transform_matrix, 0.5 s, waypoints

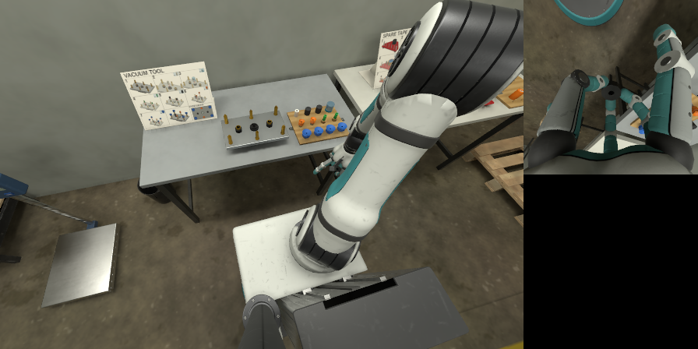R 332 -250 1025, 0 0 -100, 90 -43 0, 26, tips 0 -19 146, 89 -29 145, 13 18 145, -13 17 146, -100 -32 140. Base. Head -15 61. Camera 5 168 1745, 47 -13 -87, -26 -97 0
matrix: 0.427 0.904 -0.002 0.332 0.904 -0.427 0.003 -0.250 0.002 -0.003 -1.000 1.025; gripper: 0.026; thumb: 0.000 -0.019 0.146; index: 0.089 -0.029 0.145; middle: 0.013 0.018 0.145; ring: -0.013 0.017 0.146; little: -0.100 -0.032 0.140
base: 0.000 0.000 0.000
head: -0.262 1.063

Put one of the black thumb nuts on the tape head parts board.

matrix: 0.429 0.903 -0.003 0.332 0.903 -0.429 0.004 -0.250 0.003 -0.005 -1.000 1.050; gripper: 0.011; thumb: -0.001 0.000 0.134; index: 0.090 -0.029 0.145; middle: 0.004 0.003 0.136; ring: -0.002 0.002 0.136
